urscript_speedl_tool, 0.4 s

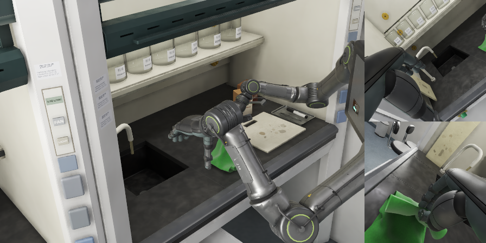R 171 998 1680, -15 98 -15, -71 -21 -67, 1, tips 18 49 145, 25 66 148, 5 69 148, -15 66 145, -33 68 130. L 7 690 1095, -14 97 20, 50 25 -83, 114, tips 18 13 147, 25 -124 148, 5 -125 149, -15 -125 145, -33 -123 122. Camera 1117, -2 47 88, 100 5 0

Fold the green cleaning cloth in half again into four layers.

speedl(in_tool([0.000, -0.001, 0.000, 0.00, 0.00, 0.00]), a=5) # right
rq_move(254) # right
set_thumb([0.000, 0.000, 0.000]) # right
set_index([0.000, 0.000, 0.000]) # right
set_middle([0.000, 0.000, 0.000]) # right
set_ring([0.000, 0.000, 0.000]) # right
set_little([0.000, 0.000, 0.000]) # right
speedl(in_tool([0.000, 0.000, 0.000, 0.00, 0.00, 0.00]), a=5) # left
rq_move(0) # left
set_thumb([0.000, 0.000, 0.000]) # left
set_index([0.000, 0.000, 0.000]) # left
set_middle([0.000, 0.000, 0.000]) # left
set_ring([0.000, 0.000, 0.000]) # left
set_little([0.000, 0.000, 0.000]) # left
